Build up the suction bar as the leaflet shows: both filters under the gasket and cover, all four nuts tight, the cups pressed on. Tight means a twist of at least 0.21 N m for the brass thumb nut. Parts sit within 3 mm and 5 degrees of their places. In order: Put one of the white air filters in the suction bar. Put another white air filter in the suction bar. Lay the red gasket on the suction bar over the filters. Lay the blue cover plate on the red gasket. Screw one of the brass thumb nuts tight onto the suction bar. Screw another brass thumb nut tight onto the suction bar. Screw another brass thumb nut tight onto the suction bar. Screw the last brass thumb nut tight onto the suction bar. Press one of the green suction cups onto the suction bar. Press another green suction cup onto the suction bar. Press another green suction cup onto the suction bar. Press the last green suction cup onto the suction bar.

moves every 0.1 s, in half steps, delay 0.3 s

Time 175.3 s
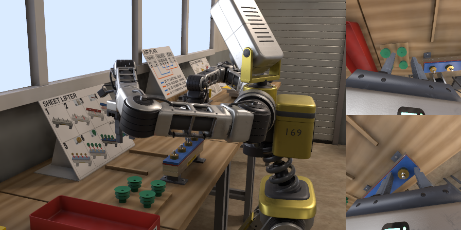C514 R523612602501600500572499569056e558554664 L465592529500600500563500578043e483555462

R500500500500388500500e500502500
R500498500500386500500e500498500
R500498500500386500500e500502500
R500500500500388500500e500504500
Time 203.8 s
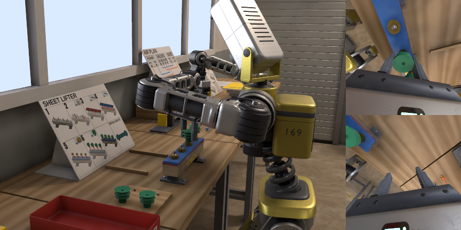C514 R527592642500600499437501577064e590561668 L517606584500600500436500577046e486553519

hold
L500498500
hold
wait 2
L500482500
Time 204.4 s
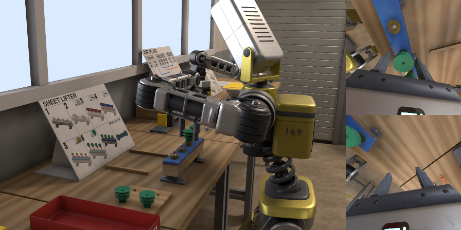C514 R527592642500600499437501577064e590561668 L517606584500600500436500577065e486553519

L499462497500502500504
L492444480
L482436460500502500500e489466459
L471456428500504500500e479478427
L463486399500506500500e470498398
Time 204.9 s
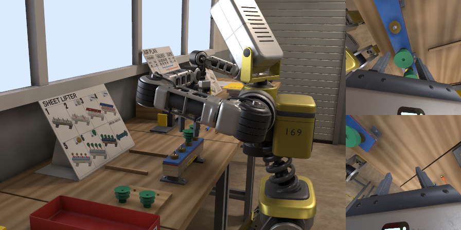C514 R527592642500600499437501577064e590561668 L516600583500600500437500577069e486551519

L461508386
L460518384498504499500
L461526386498506499500
L463530390498506499500
